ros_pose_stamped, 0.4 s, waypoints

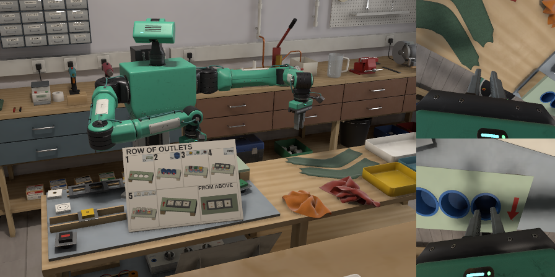R 464 13 106, 1 0 -100, 19 -98 0, 20. L 516 501 212, 0 -1 -100, 30 -95 1, 20. Base. Camera 2071 -631 942, -84 37 -39, 41 91 0
right_pose: {position: {x: 0.4640, y: 0.0128, z: 0.1059}, orientation: {x: 0.996, y: 0.094, z: 0.003, w: 0.001}}
right_gripper: {position: 0.0204}
left_pose: {position: {x: 0.5164, y: 0.5015, z: 0.2120}, orientation: {x: 0.989, y: 0.150, z: 0.002, w: 0.004}}
left_gripper: {position: 0.0198}
base: {forward: 0.0000, left: 0.0000, turn_left: 0.000}

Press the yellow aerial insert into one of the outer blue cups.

right_pose: {position: {x: 0.4645, y: -0.0020, z: 0.1065}, orientation: {x: 0.996, y: 0.092, z: 0.003, w: 0.002}}
right_gripper: {position: 0.0604}
left_pose: {position: {x: 0.5165, y: 0.5017, z: 0.2118}, orientation: {x: 0.989, y: 0.150, z: 0.002, w: 0.004}}
